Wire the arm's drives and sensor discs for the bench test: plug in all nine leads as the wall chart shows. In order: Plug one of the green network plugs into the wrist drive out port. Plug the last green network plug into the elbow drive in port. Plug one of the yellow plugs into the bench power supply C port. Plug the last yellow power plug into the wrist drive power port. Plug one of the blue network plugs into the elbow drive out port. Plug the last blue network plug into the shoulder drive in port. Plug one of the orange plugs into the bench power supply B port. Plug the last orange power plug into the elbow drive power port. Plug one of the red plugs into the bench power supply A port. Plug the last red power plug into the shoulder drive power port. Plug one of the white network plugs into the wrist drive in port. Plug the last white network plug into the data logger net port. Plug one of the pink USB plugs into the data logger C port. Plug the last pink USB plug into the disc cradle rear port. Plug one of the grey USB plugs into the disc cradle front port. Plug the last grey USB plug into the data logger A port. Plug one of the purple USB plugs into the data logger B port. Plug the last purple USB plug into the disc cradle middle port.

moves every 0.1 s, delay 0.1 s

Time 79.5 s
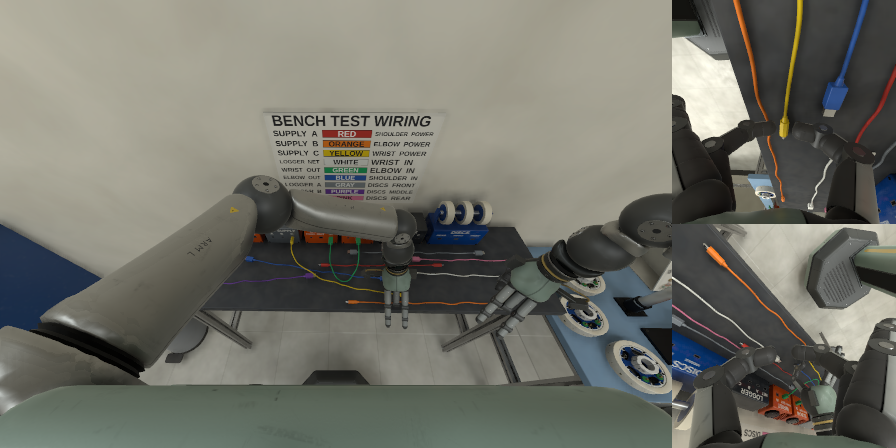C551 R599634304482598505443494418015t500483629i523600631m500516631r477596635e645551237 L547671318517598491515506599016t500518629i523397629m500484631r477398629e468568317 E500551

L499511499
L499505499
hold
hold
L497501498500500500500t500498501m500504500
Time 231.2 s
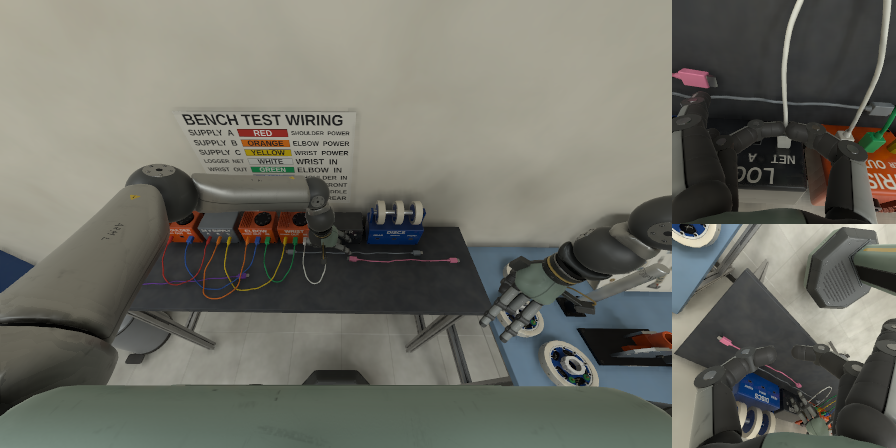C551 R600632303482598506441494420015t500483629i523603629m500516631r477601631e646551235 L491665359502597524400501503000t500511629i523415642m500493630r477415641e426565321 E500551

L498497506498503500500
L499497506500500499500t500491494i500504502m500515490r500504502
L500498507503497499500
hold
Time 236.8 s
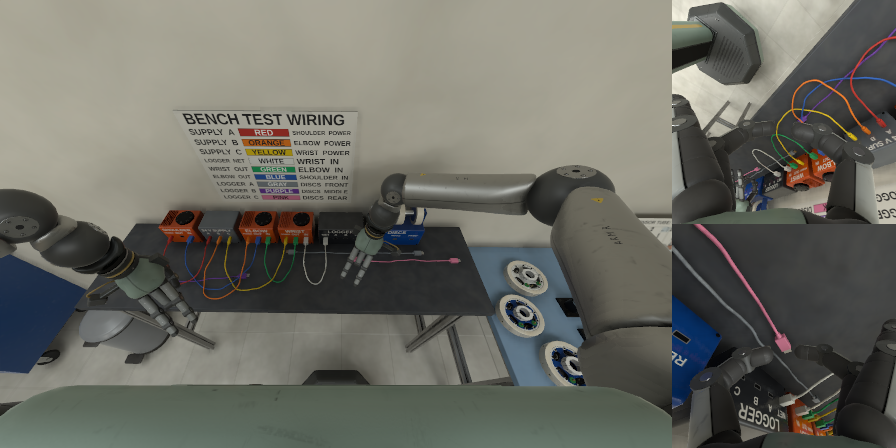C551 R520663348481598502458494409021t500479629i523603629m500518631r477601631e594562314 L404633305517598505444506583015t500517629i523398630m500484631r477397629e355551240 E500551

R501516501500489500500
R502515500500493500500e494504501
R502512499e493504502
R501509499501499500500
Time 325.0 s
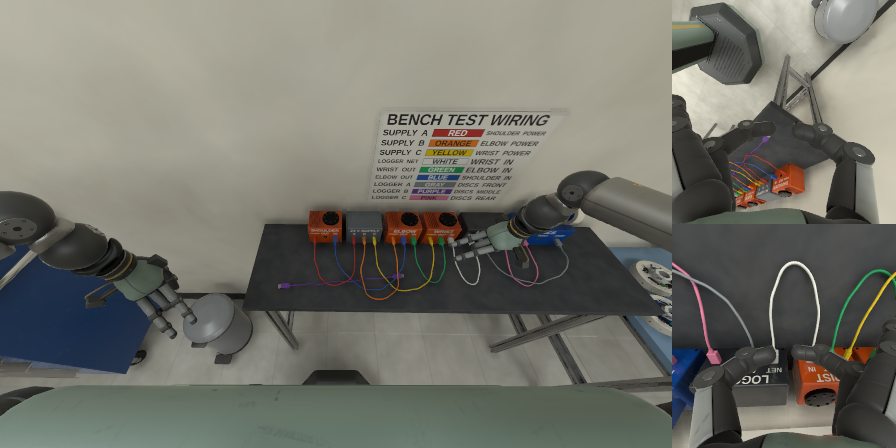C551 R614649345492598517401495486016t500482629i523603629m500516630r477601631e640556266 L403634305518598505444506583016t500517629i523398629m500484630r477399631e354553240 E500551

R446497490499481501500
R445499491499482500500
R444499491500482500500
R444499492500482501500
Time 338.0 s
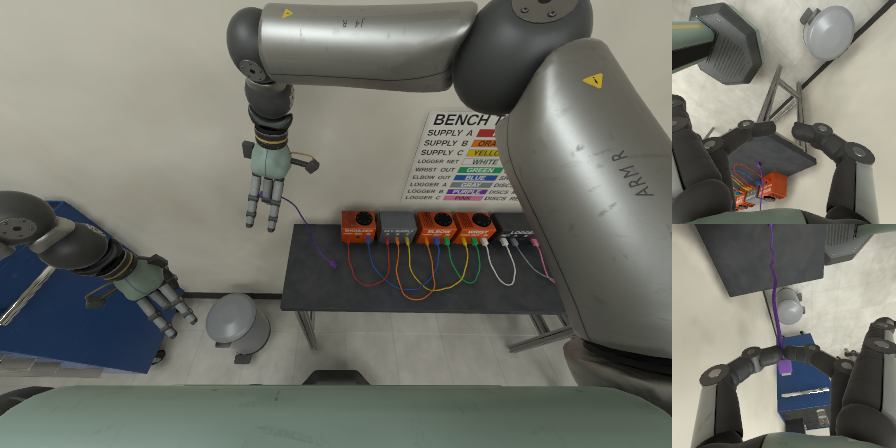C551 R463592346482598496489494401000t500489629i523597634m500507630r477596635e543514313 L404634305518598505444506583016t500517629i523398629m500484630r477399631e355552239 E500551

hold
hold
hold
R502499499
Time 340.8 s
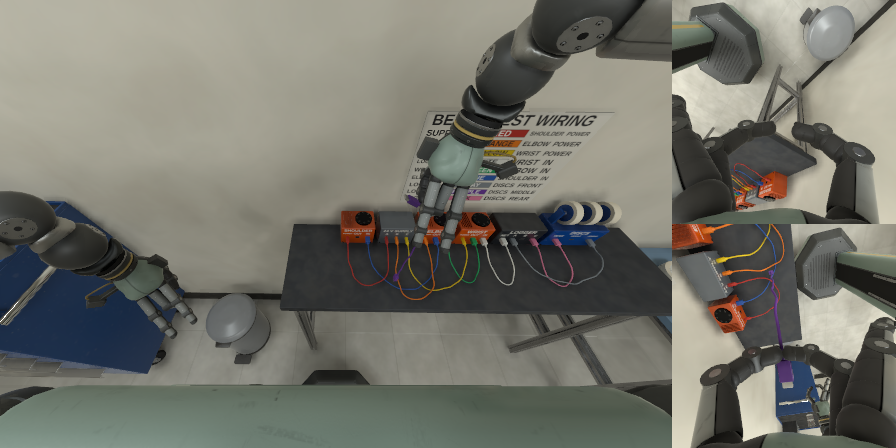C551 R542577325482598496489494401000t500489628i523597634m500506630r477596635e616502282 L403634305518598505444506583016t500517629i523398629m500484630r477399631e354552239 E500551

hold
hold
hold
R501499499
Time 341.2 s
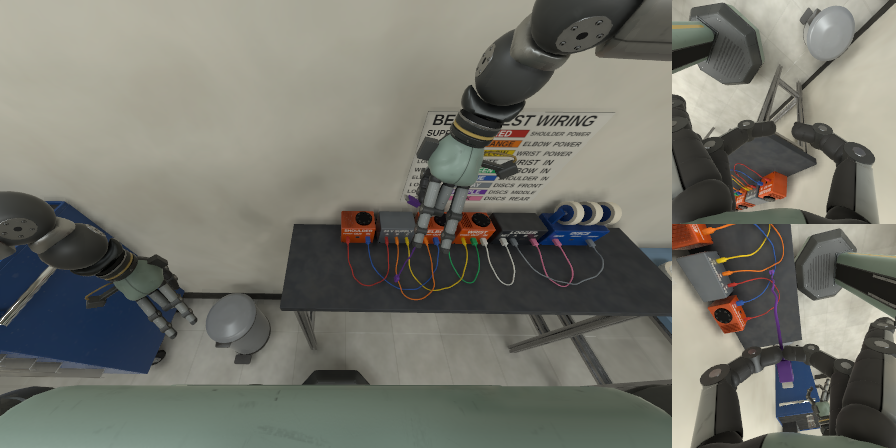C551 R542577325482598496489494401000t500489628i523597634m500506630r477596635e616502282 L403634305518598505444506583016t500517629i523398629m500484630r477399631e355552239 E500551

hold
B500498500
B500493500
B500486500
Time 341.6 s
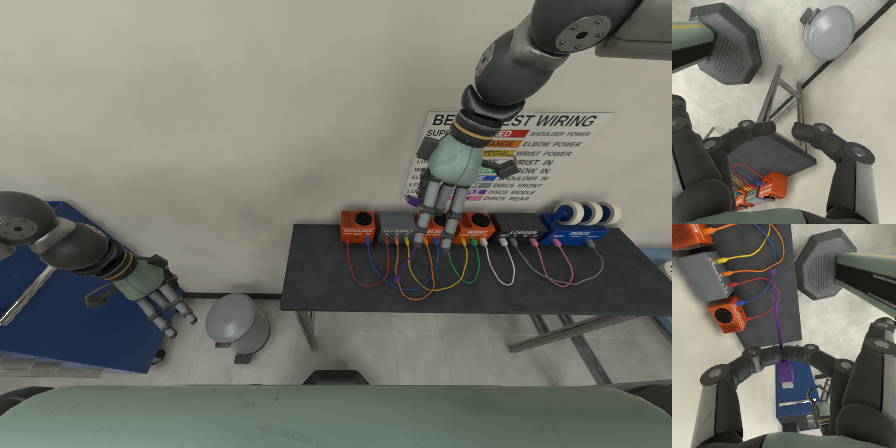C551 R542577325482598496489494401000t500489628i523597634m500506630r477596635e616502282 L403634305518598505444507583016t500517629i523398629m500484630r477399631e355552239 E500551

B500480500
B500474500
B500468500
B500462500
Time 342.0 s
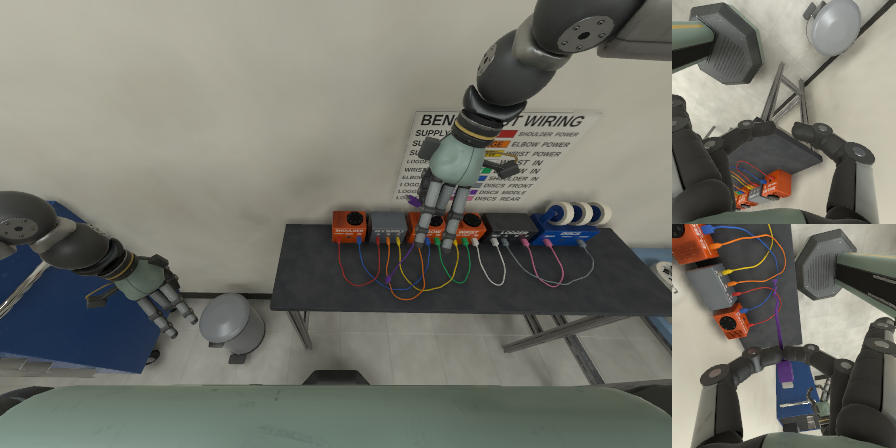C551 R542577325482598496489494401000t500489628i523597634m500506630r477596635e615502282 L404634305518598505444506583016t500517629i523398629m500484630r477399631e353552240 E500551

B500457500
B500452500
B500448500
B500444500
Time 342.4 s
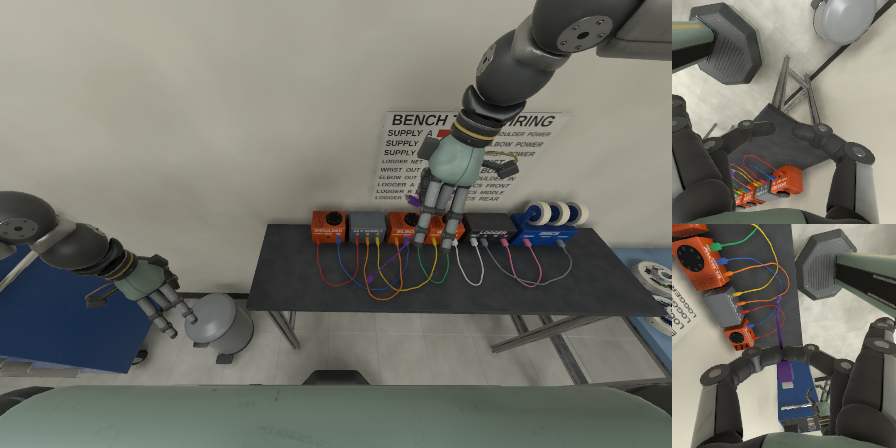C551 R542577325482598496489494401000t500489628i523597634m500506630r477596635e614502282 L403634305518598505444506583016t500517629i523398629m500484630r477399631e352552240 E500551

B500440500
B500436500
B500434500
B500430500
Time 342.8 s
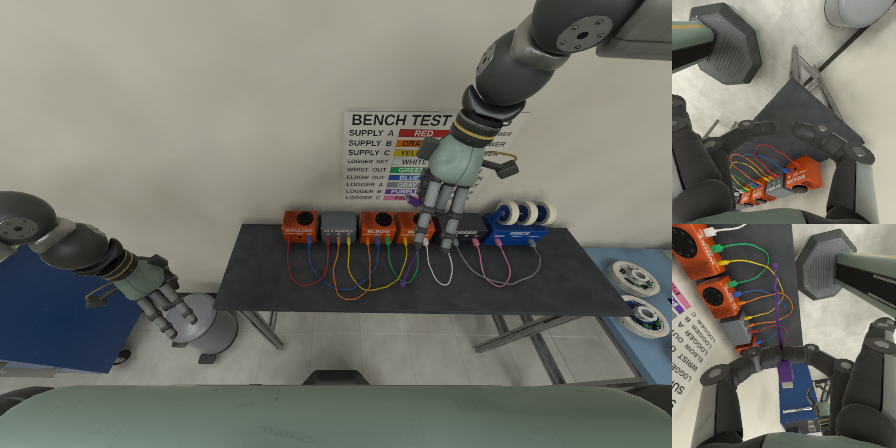C551 R542577325482598496489494401000t500489628i523597634m500506630r477596635e613502282 L403634305518598505444506583016t500517629i523398629m500484630r477399631e351552239 E500551

B500428500
B500428500
B500427500
B500428500
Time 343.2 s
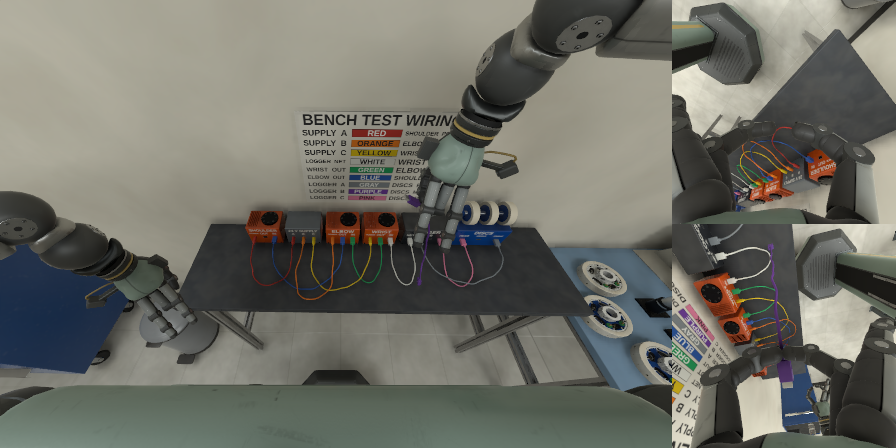C551 R542577325482598496489494401000t500489628i523597634m500506630r477596635e612502282 L403634305518598505444506583016t500517629i523398629m500484630r477399631e351552239 E500551

B500426500
B500428500
B500430500
B500431500
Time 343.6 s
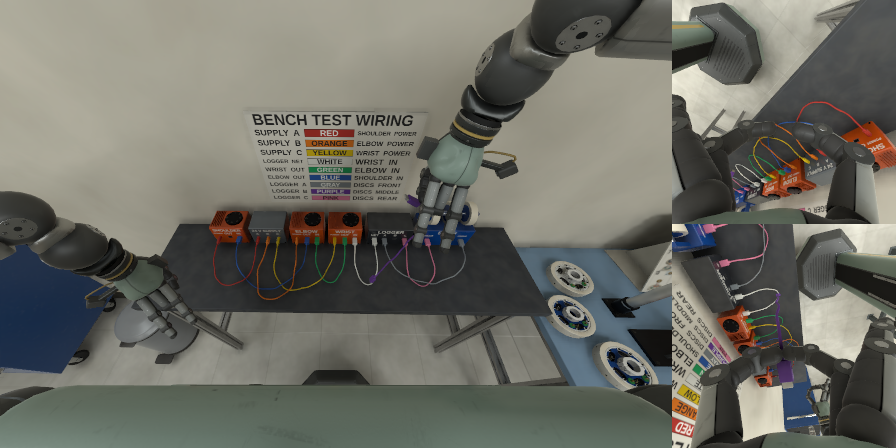C551 R542577325482598496489494401000t500489628i523597634m500506630r477596635e612502282 L403634305518598505444506583016t500517629i523398629m500484630r477399631e350552239 E500551

B500433500
B500437500
B500440500
B500444500
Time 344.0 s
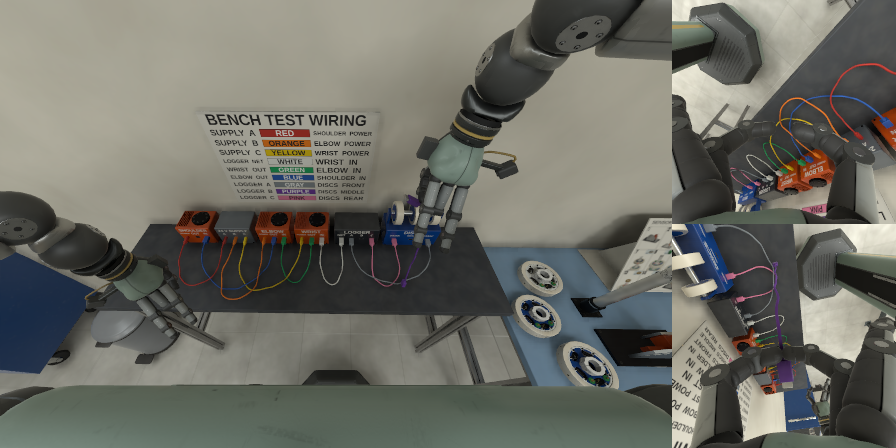C551 R542577325482598496489494401000t500489628i523597634m500506630r477596635e612502282 L403634305518598505444506583016t500517629i523398629m500484630r477399631e351552239 E500551

B500448500
B500453500
B500458500
B500463500
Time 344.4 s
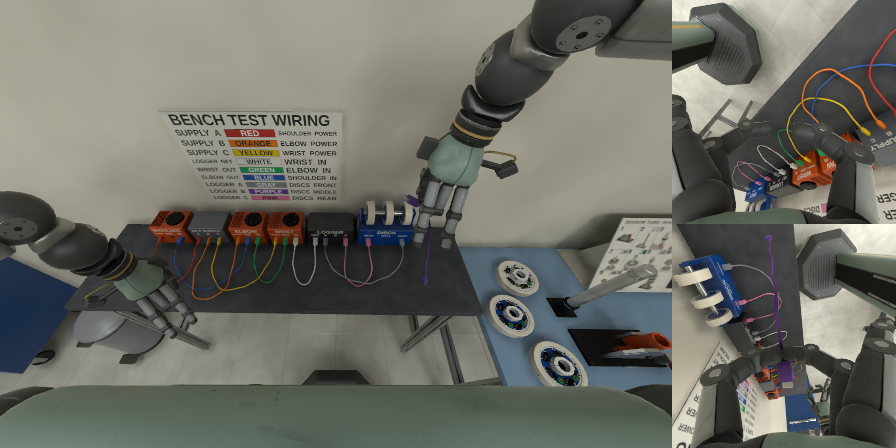C551 R542577325482598496489494401000t500489628i523597634m500506630r477596635e613502282 L403634305518598505444506583016t500517629i523398629m500484630r477399631e351552239 E500551

B500468500
B500474500
B500480500
B500486500
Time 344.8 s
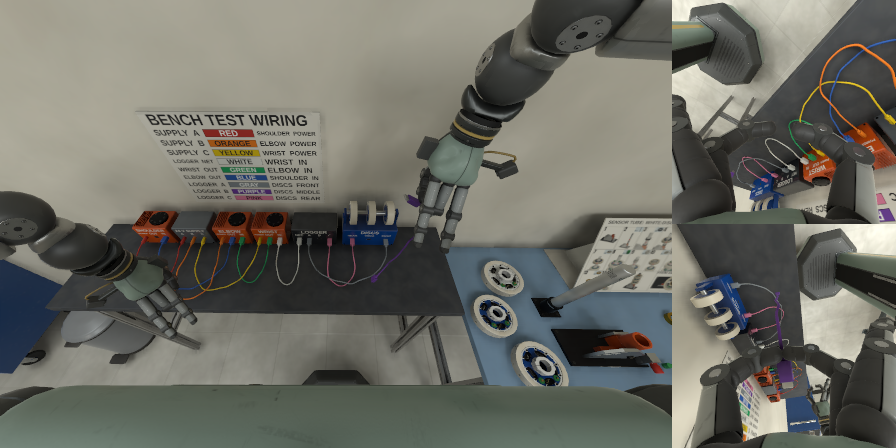C551 R542577325482598496489494401000t500489628i523597634m500506630r477596635e614502282 L403634305518598505444506583016t500517629i523398629m500484630r477399631e353552239 E500551

B500492500
hold
hold
hold
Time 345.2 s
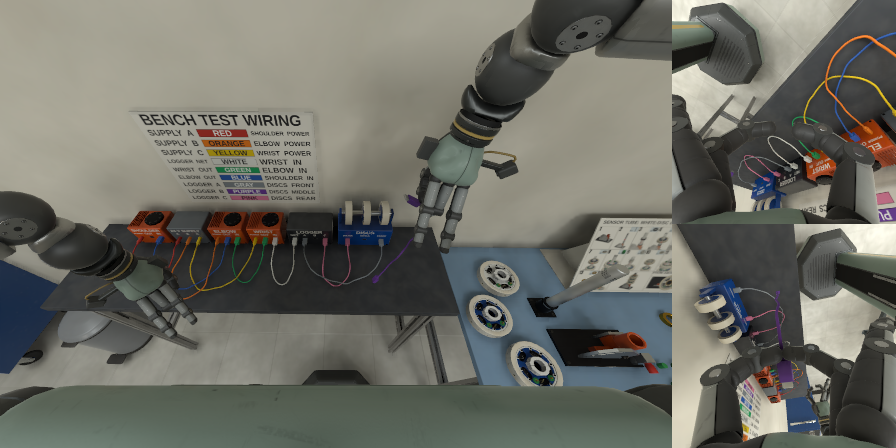C551 R542577325482598496489494401000t500489628i523597634m500506630r477596635e615502282 L403634305518598505444506583016t500517629i523398629m500484630r477399631e354552239 E500551

hold
hold
hold
R502501498
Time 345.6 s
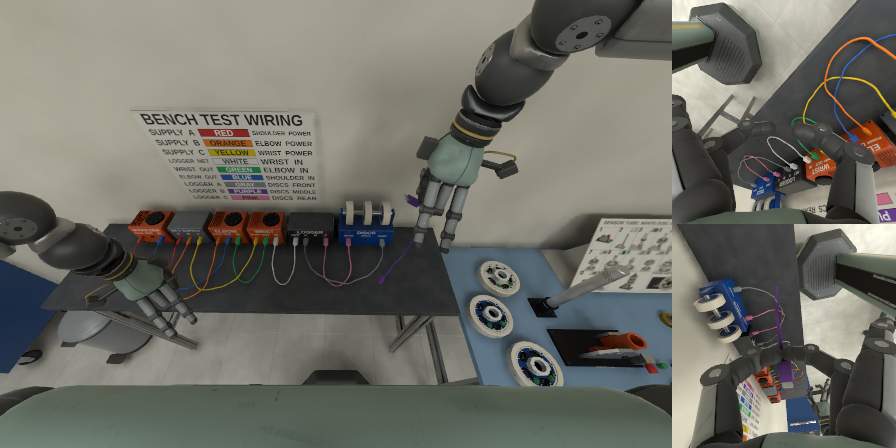C551 R542577325482598496489494401000t500489628i523597634m500506630r477596635e616502282 L403634305518598505444506583016t500517629i523398629m500484630r477399631e355552239 E500551

R500507497
R497516495
R494530493
R490541492500501501500
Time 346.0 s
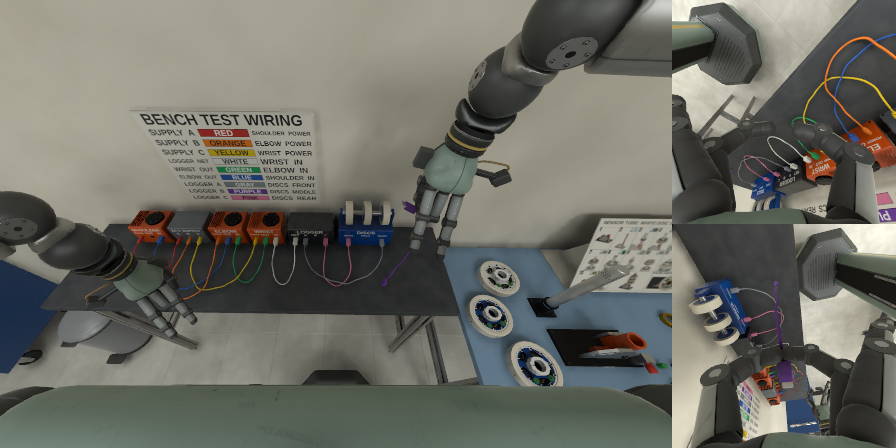C551 R541583324482598496489494401000t500489628i523597634m500506630r477596635e616504283 L403634305518598505444506583016t500517629i523398629m500484630r477399631e355553239 E500551

R481543495500503501500
R471541500500505500500e477511530
R465537504500506500500e470509532
R462536505501507500500e467513533
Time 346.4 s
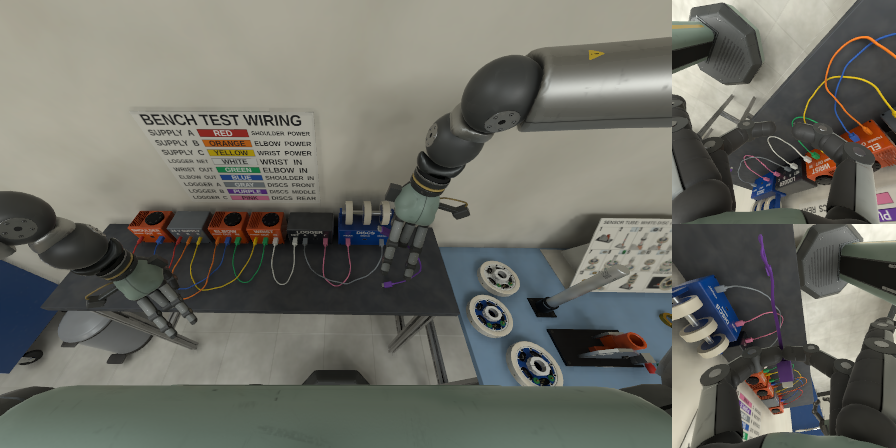C551 R531601323482598496484493401000t500489628i523597634m500506630r477596635e611510293 L403634305518598505444506583016t500517629i523398629m500484630r477399631e354552239 E500551

R462536506501509501500e466516532
R464535507501511501500
R470531509501514501500
R474528510500517501500
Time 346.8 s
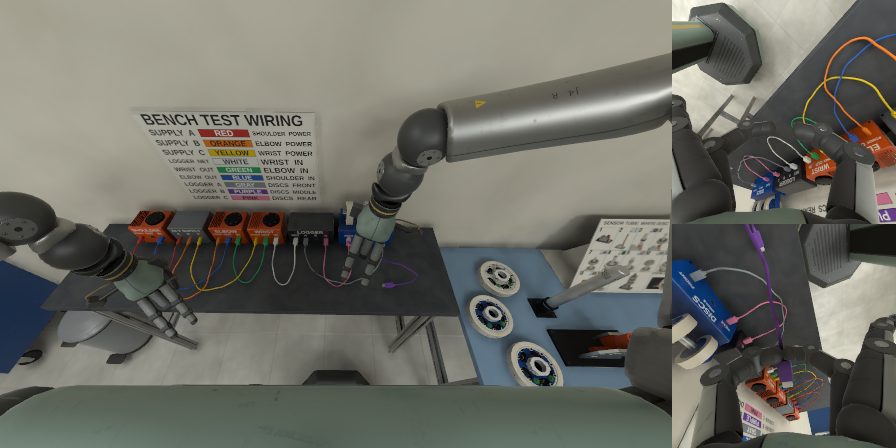C551 R515617326482598499470494405000t500489628i523597634m500506630r477596635e597517307 L403634305518598505444506583016t500517629i523398629m500484630r477399631e355552239 E500551

R478524511500518500500
R480523511501519500500
R481521511501519500500
R482521510501518500500
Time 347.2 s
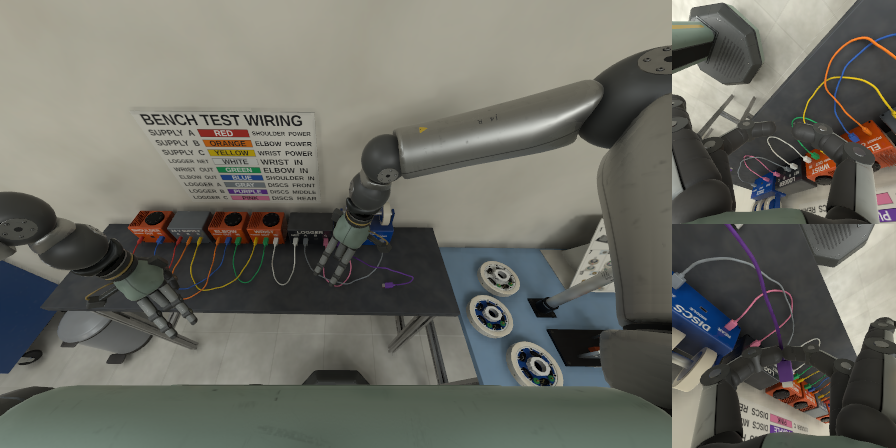C551 R504628332482598504445494417000t500489628i523597634m500506630r477596635e585525315 L403634305518598505444506583016t500517629i523398629m500484630r477399631e355552239 E500551

R482521510501518501500
R483521510501518501500e476516508
R484522510500518500500
R485521510500518500500
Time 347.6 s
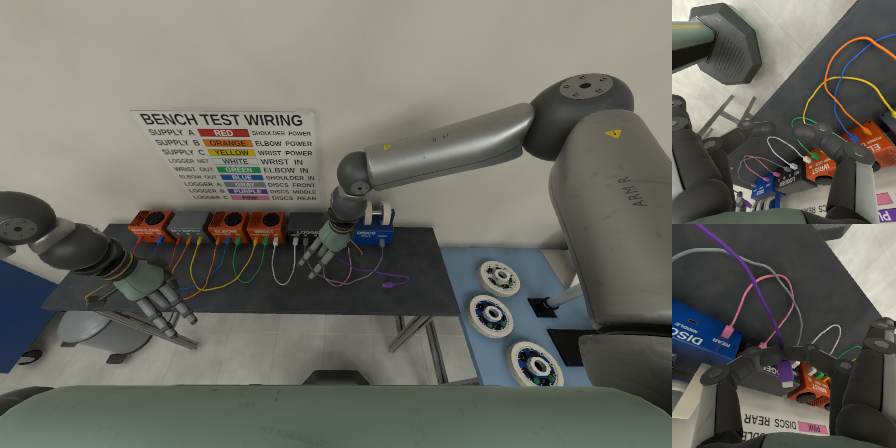C551 R496638337484598509424494435000t500489628i523597634m500506630r477596635e575533319 L403634305518598505444506583016t500517629i523398629m500484630r477399631e355552239 E500551

R486522509501518500500
R487522510501519500500
R488521509501519501500
R488521509501518501500
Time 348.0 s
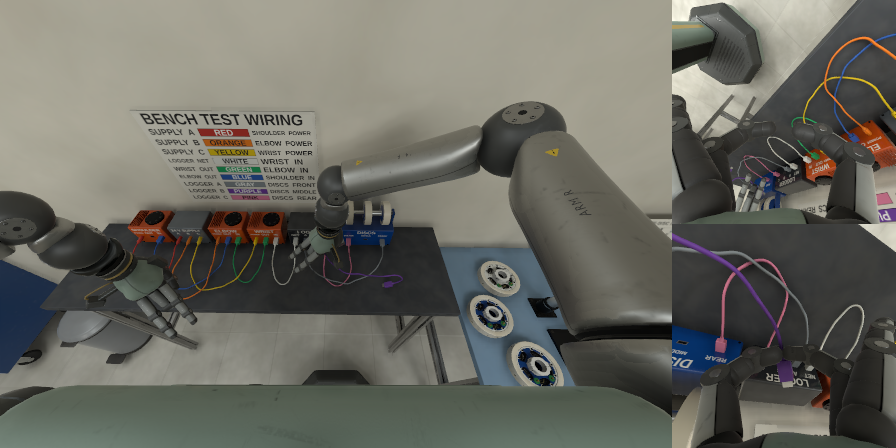C551 R490648342488598513409494459000t500489628i523597634m500506630r477596635e565541322 L403634305518598505444506583016t500517629i523398629m500484630r477399631e355552239 E500551

R489521509501518500500
R489521509500518500500
R489521510500517500500
R491521511501516500500e477517497
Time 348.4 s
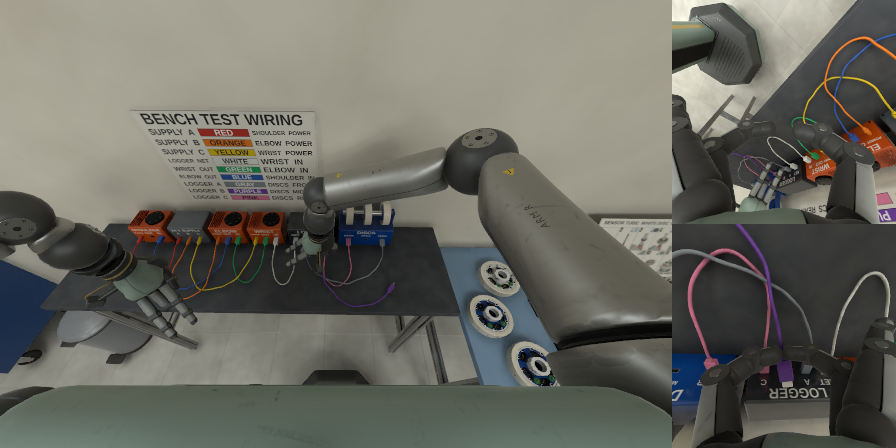C551 R484657346492598516401494485000t500489628i523597634m500506630r477596635e557551322 L403634305518598505444506583016t500517629i523398629m500484630r477399631e355552239 E500551

R495516509501512500500 Le500499502
R497510507501507500500
R500505503501503500500
R500500502501502501500
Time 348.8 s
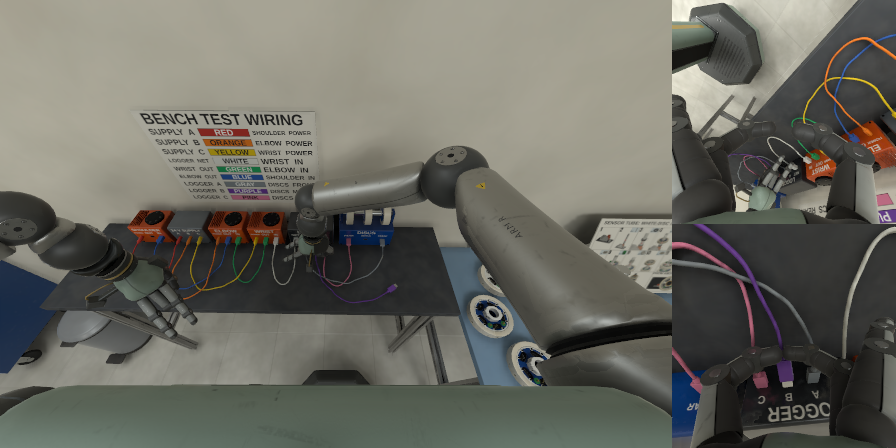C551 R482664350495598518400494501000t500489628i523597634m500506630r477596635e549557321 L403634304518598505444506583016t500517629i523398629m500484630r477399631e355552239 E500551

hold
R501500499500500500500
hold
R501499499
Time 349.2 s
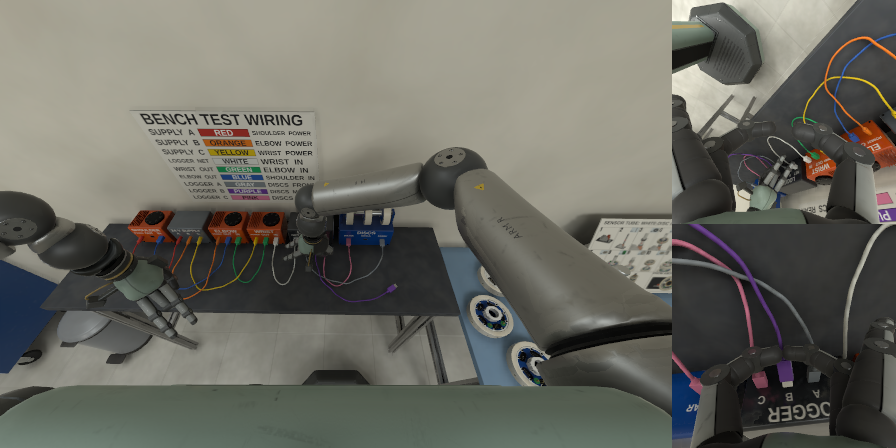C551 R481664351494598518400494502000t500489628i523597634m500506630r477596635e549558321 L403634305518598505444506583016t500517629i523398629m500484630r477399631e355552239 E500551

hold
hold
R501503503497501499500
R501507507495502499500
R501508509495502499500
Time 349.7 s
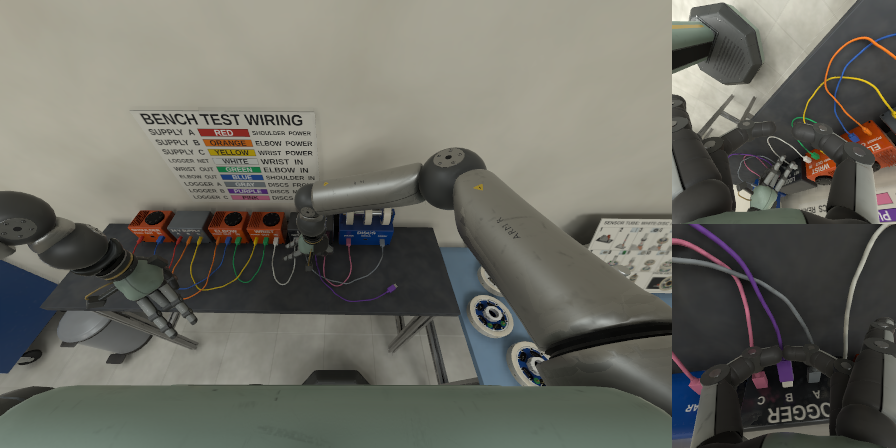C551 R481665352495599516400495503000t500489628i523597634m500506630r477596635e548558321 L403634305518598505444506583016t500517629i523398629m500484630r477399631e355552239 E500551

R501505511497501499500
R502502512499501500500i500503497
R503500513r500503497
R503498508499502499500r500503497
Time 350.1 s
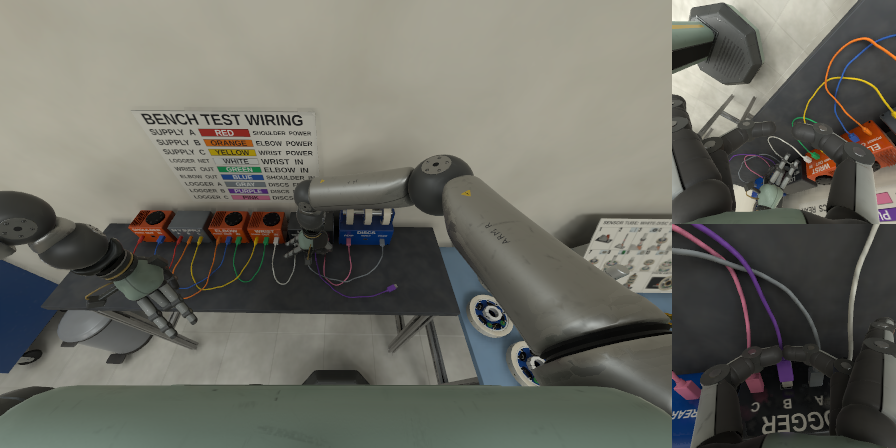C551 R481667356495599511400495503000t500489628i523597634m500506630r477598633e545561321 L403634305518598505444506583016t500517629i523398629m500484630r477399631e355552240 E500551

R503495505i500504497r500503497
R502493503i500504497
R502492502
R501492503
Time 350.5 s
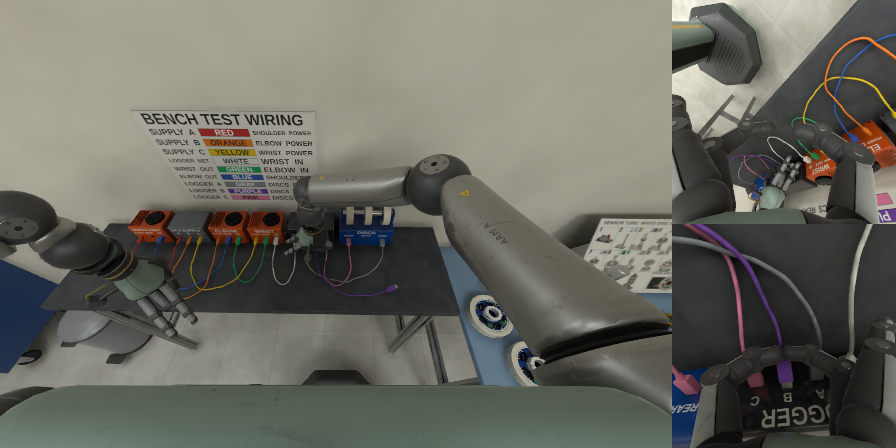C551 R481666357496599510400496505000t500489628i523598634m500506630r477598633e544560320 L404634305518598504444506583016t500517629i523398629m500484630r477399631e355552240 E500551

R501493503
R502495502
R502497501
Ri500503497r500503497
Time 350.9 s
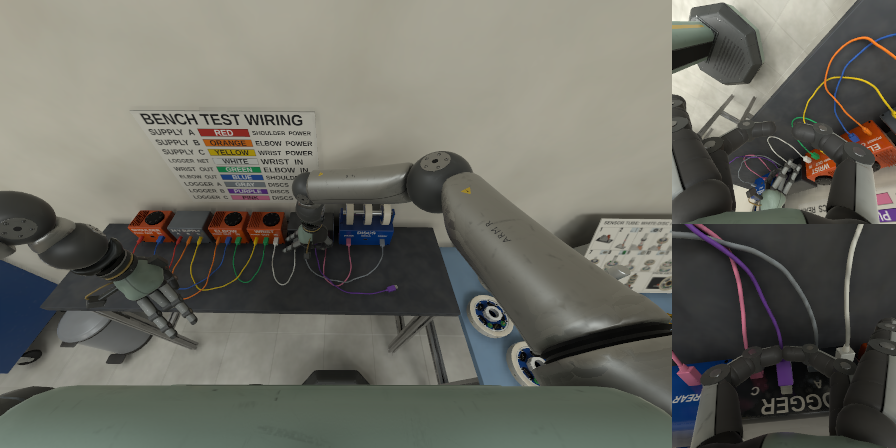C551 R481664358496599510400496505000t500490628i523600632m500504629r477598634e544559320 L403634305518598505444506583016t500517629i523398629m500484630r477399631e355552239 E500551

hold
Ri500503497
R501499495r500503497
R501499492
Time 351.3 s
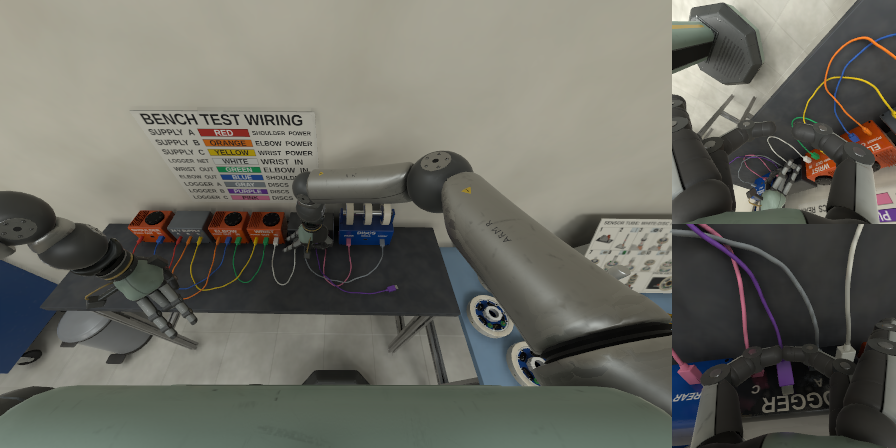C551 R481663358497599510400496505000t500490628i523600632m500504629r477596635e544559320 L403634304518598505444506583016t500517629i523398629m500484630r477399631e355552239 E500551

R501499489
R500499487r500504497e501498500
R500499487e501498500
R501499488e501497500
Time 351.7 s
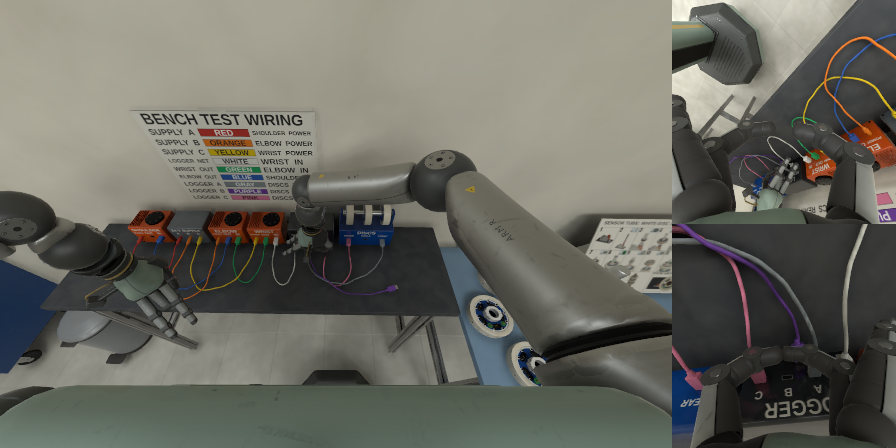C551 R481664354497599511400496505000t500490628i523600632m500504629r477596635e545558320 L403634304518598505444506583016t500517629i523398629m500484630r477399631e355552239 E500551

R501499491r500503497
R501499495r500503497
Rr500503497
R501500498r500503497
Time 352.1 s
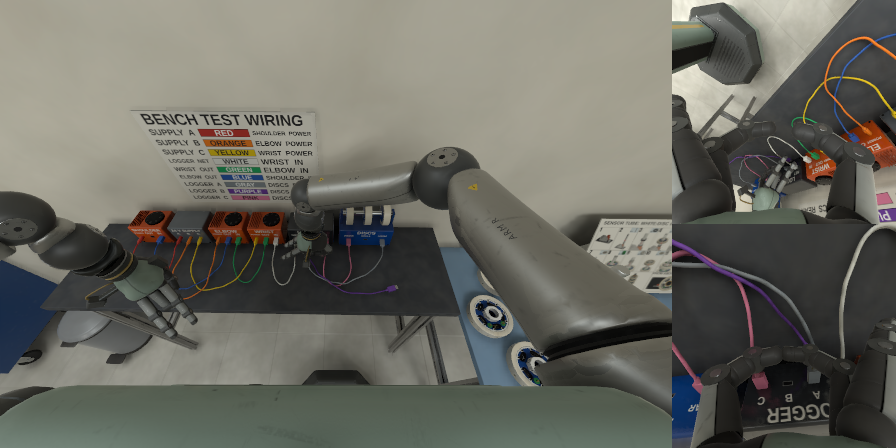C551 R481664350497599511400496505000t500490628i523600632m500504629r477598633e546557321 L403634305518598505444506583016t500517629i523398629m500484630r477399631e355552239 E500551

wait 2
Rr500503497
hold
Rt500499501i500504496m500505501r500507493 Lt500502500m500498500
Rt500496501m500508501r500508493
Rt500493501m500510501
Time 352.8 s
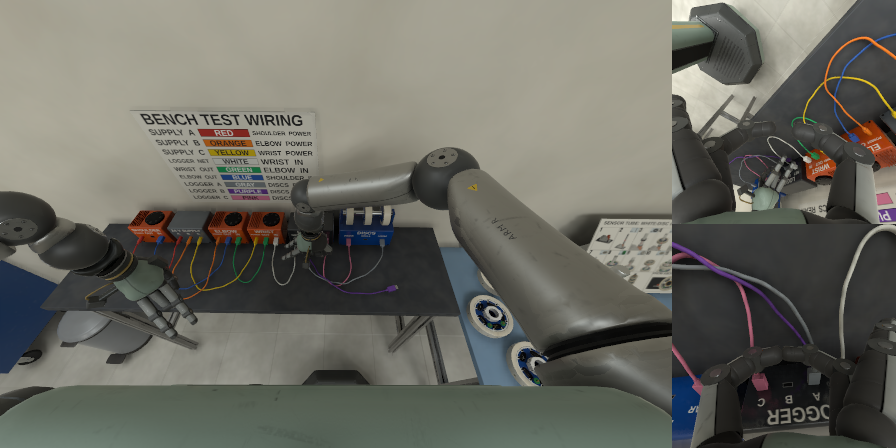C551 R481664350497599510400496505000t500490628i523600632m500505630r477597634e546558321 L403634304518598505444506583016t500518629i523398629m500484630r477399631e355552239 E500551

Rr500504496
hold
Rm500502500r500501499
Rr500504497
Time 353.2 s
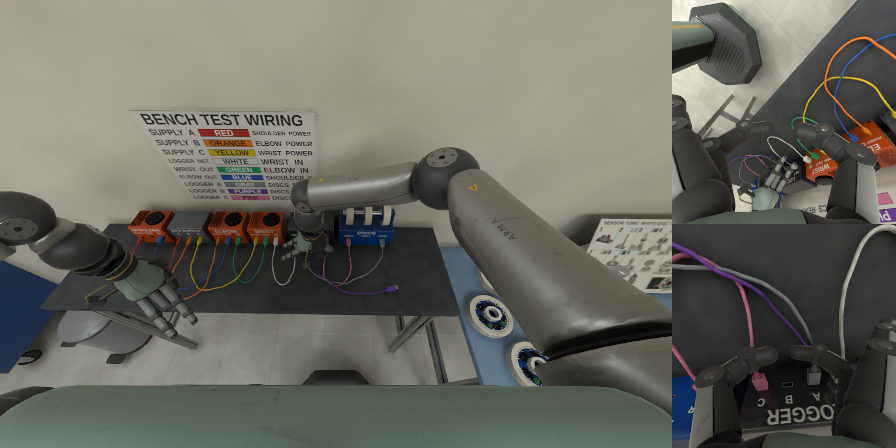C551 R481664350497599510400496505013t500484629i523600632m500514631r477601631e546558321 L403634304518598505444506583019t500519629i523398629m500482630r477399631e355552239 E500551

Rr500504496
R501497499r500502498 L502499499
R501490498503500501500 L510500500
R503483496505499501500 L520502501500501500500
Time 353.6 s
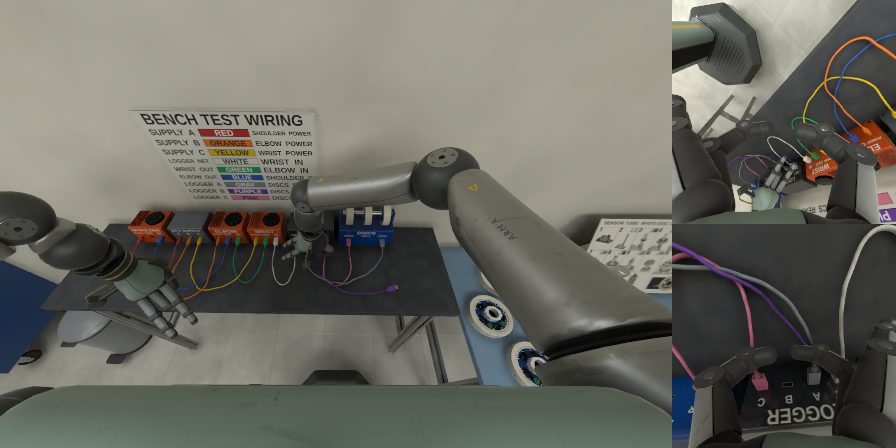C551 R481664350497599510400496505015t500483629i523600632m500515630r477603629e546557321 L404634305518598505444506583019t500519629i523398629m500482630r477399631e355552239 E500551

R512476487505495501500 L532503503500502500500
R521471477504490502500 L542504505500502500500
R531472471502487501500 L549505505500503500500
R539477469500485500500 L553505506501503500500
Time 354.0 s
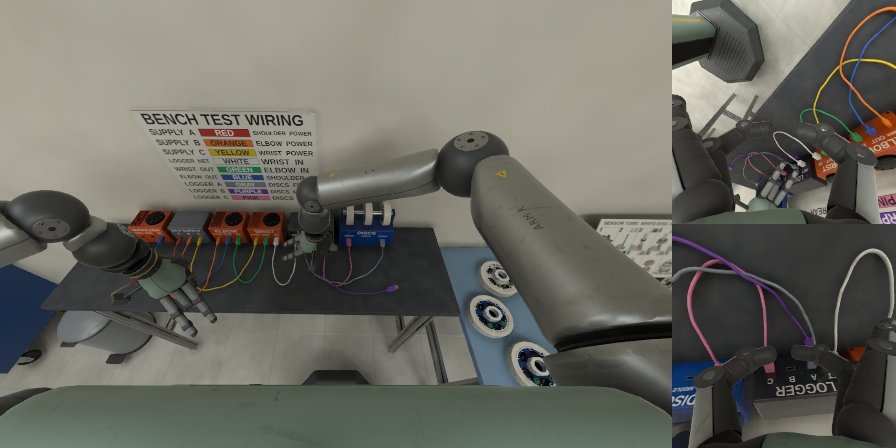C551 R486654345494598517400494497015t500483629i523600632m500515630r477603629e557550322 L416636306518598504446507584019t500519629i523398629m500482630r477399631e357548251 E500551

R545483472499486500500 L554506506501503500500e520485558
R550488477499488500500e552485492 L553506506500503500500e526485560
R553490480500489500500e554486487 L553506506500503500500e530490559
R554491481500489500500e554489483 L553506506501503499500e535495554
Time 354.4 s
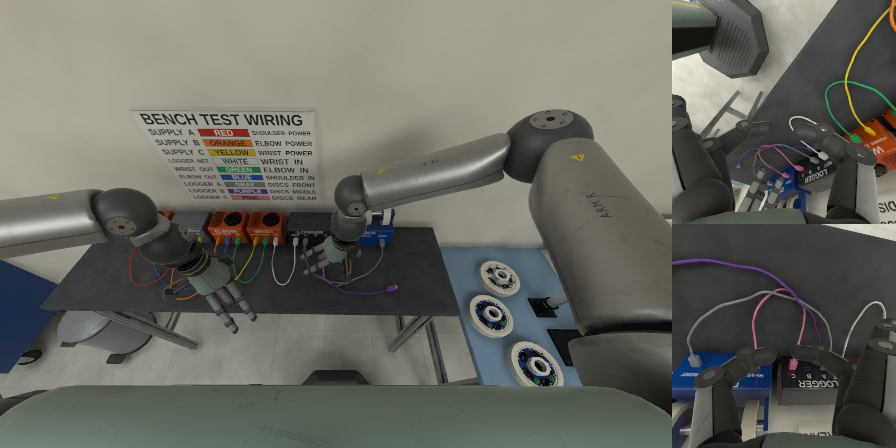C551 R504646334490598516403494477015t500483629i523600632m500515630r477603629e578543320 L438639309517598503450506586019t500519629i523398629m500482630r477399631e365542276 E500551

R553492481499489500500 L553506505501503499500
R553492482499489499500 L553506505500503500500
R552492482499489499500 L552506505500503500500
R553493482499489500500e553495463 L552506506501503499500e549503538
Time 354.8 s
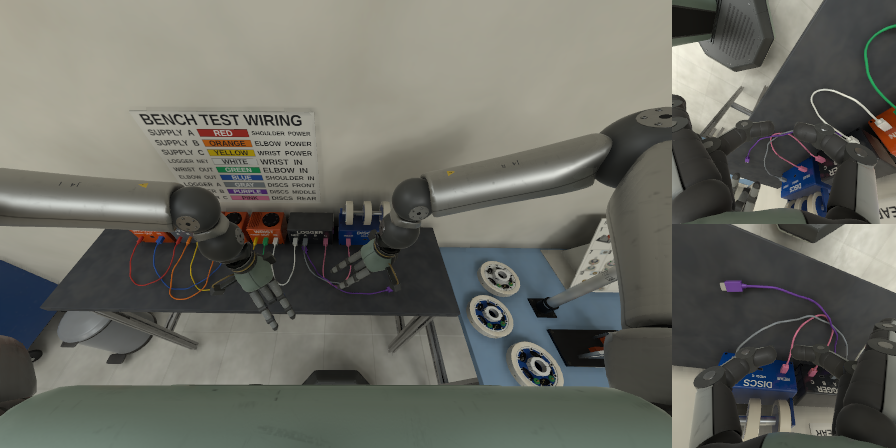C551 R527643326487598514408494461015t500483629i523600632m500515630r477603629e602539310 L461642311518598502454506588019t500519629i523398629m500482630r477399631e382541299 E500551

R554492482500489500500e552496456 L553506506501503499500
R553492482500490500500e549500451 L553506505
R552492481500490500500e547509445 L552506505500502500500
R552492481500489499500e544514440 L551506505500503500500
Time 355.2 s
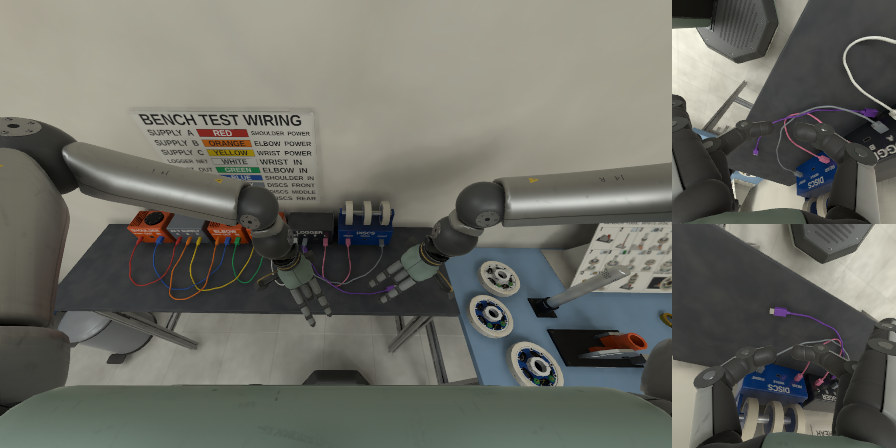C551 R550639319485598512416494446015t500483629i523600632m500515630r477603629e625537291 L483645314518598502457506590019t500519629i523398629m500482630r477399631e404542314 E500551

R553492482500489499500e535516438 L551506506500504499500
R552493482499489499500e529514438 L550507505501503499500
R551492482499489499500 L551506506501503499500
R551491483500489499500 L551506506500503500500
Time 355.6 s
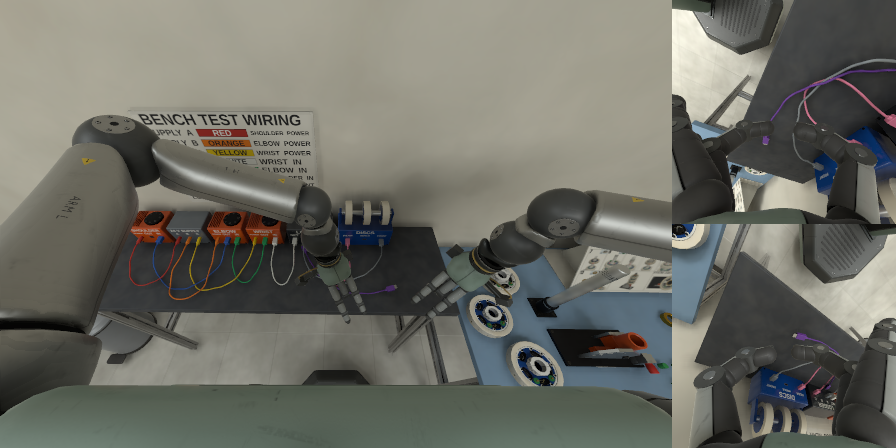C551 R573636311483598509426494433015t500483629i523600632m500515630r477603629e641544262 L506648317518598501461506592019t500519629i523398629m500482630r477399631e426546322 E500551

R549493483500489499500 L549510505500503500500
R547493483500490499500 L549513505
R536494487499492499500 L543520505501502499500
R523495491499495499500 L536526504501502499500
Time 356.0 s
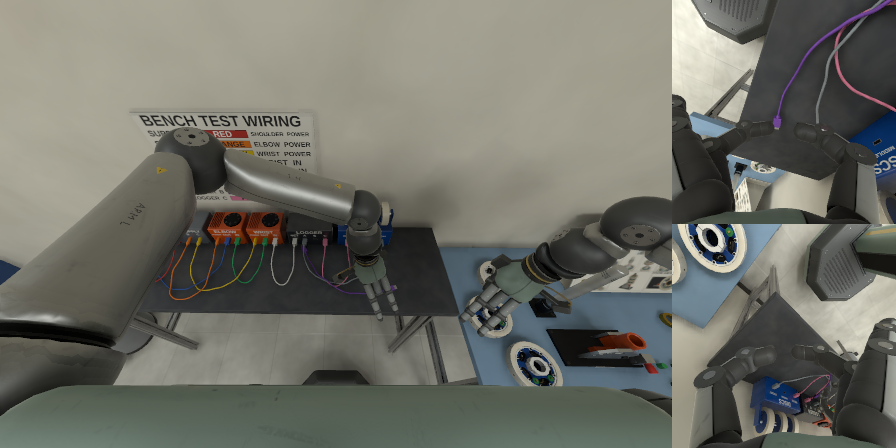C551 R594634304482598507438494422015t500483629i523600632m500515630r477603629e645552238 L528653320518598500465506593019t500519629i523398629m500482630r477399631e448551323 E500551

R510497496 L523522503
L512514502501501500500
L505506500
L502502499
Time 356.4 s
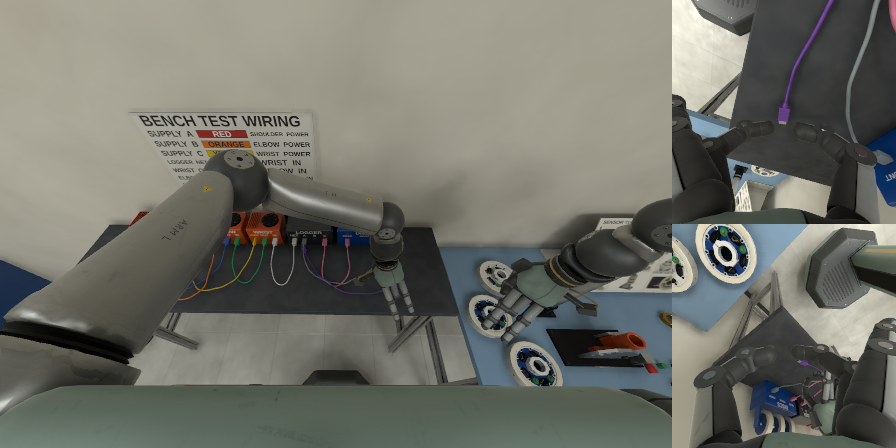C551 R601633302482598505441494419015t500483629i523600632m500515630r477603629e645554233 L540663321518598500467506594019t500519629i523398629m500482630r477399631e460558320 E500551

L500500499500500499500
hold
hold
hold
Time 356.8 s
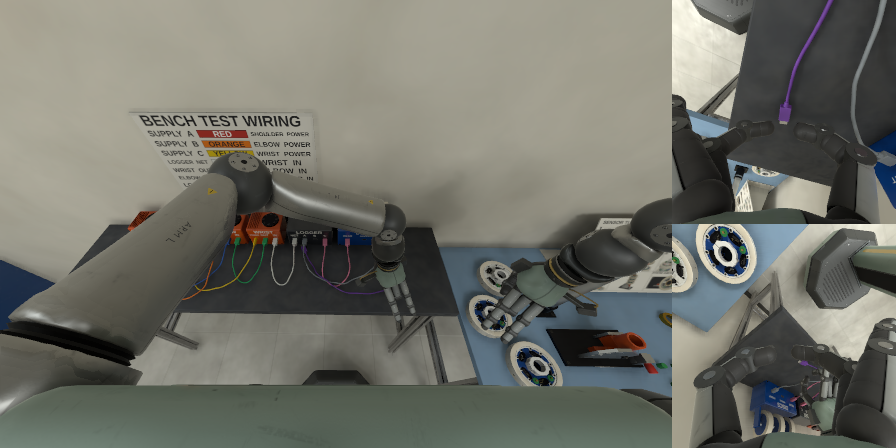C551 R601633302482598505441494419015t500483629i523600632m500515630r477603629e645554233 L541663322518598500468506594019t500519629i523398629m500482630r477399631e461559320 E500551

hold
R498499499 L498499499
R497499499
L498499499
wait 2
